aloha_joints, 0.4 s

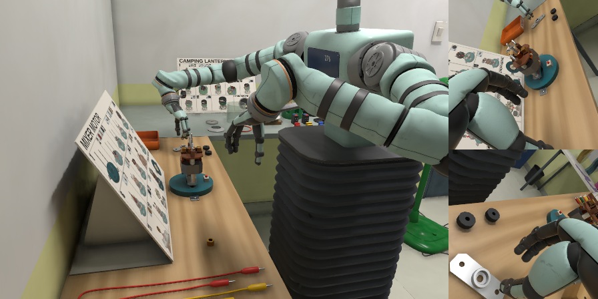R joints 55 55 -45 75 140 -104 -56, 494 -252 64, -2 0 -100, -38 93 1, 33, tips 13 17 105, 20 63 105, 5 63 105. L joints 24 74 -7 125 118 -83 6, 402 255 187, 0 -1 -100, -47 88 -1, 64, tips 13 -1 105, 20 -78 106, 5 -78 105. Torso joints 231. Base. Camera 594 889 452, -21 -91 -36, -98 21 4
[0.426, 1.293, -0.125, 2.181, 2.051, -1.442, 0.099, 0.79, 0.013, -0.001, 0.105, 0.020, -0.078, 0.106, 0.005, -0.078, 0.105, 0.953, 0.952, -0.788, 1.310, 2.442, -1.816, -0.983, 0.41, 0.013, 0.017, 0.105, 0.020, 0.063, 0.105, 0.005, 0.063, 0.105, 0.231, 0.000, 0.000, 0.000]

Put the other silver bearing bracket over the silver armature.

[0.426, 1.293, -0.126, 2.181, 2.051, -1.443, 0.099, 0.79, 0.013, -0.002, 0.105, 0.020, -0.077, 0.106, 0.005, -0.078, 0.105, 0.922, 0.965, -0.772, 1.258, 2.449, -1.856, -1.080, 0.42, 0.013, 0.016, 0.105, 0.020, 0.063, 0.105, 0.006, 0.062, 0.105, 0.231, 0.000, 0.000, 0.000]
